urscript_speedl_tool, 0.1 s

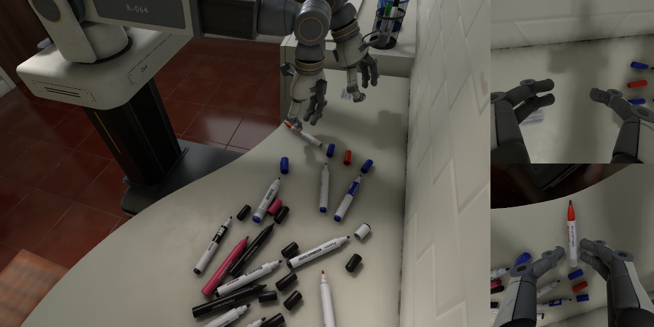R 103 484 547, 0 100 0, 76 0 65, 23, tips 0 -20 146, 12 19 147, -12 19 147. L 265 457 610, 40 87 -29, -53 -4 -85, 47, tips 0 33 130, 12 -32 130, -12 -32 130. Camera 536, -7 75 66, 100 10 0

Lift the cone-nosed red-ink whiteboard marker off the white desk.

speedl(in_tool([0.000, 0.000, 0.020, 0.00, 0.00, 0.00]), a=5) # right
rq_move(209) # right
set_thumb([0.000, 0.000, 0.000]) # right
set_index([0.000, 0.000, 0.000]) # right
set_middle([0.000, 0.000, 0.000]) # right
speedl(in_tool([0.000, 0.000, 0.000, 0.00, 0.00, 0.00]), a=5) # left
rq_move(159) # left
set_thumb([0.000, 0.000, 0.000]) # left
set_index([0.000, 0.000, 0.000]) # left
set_middle([0.000, 0.000, 0.000]) # left
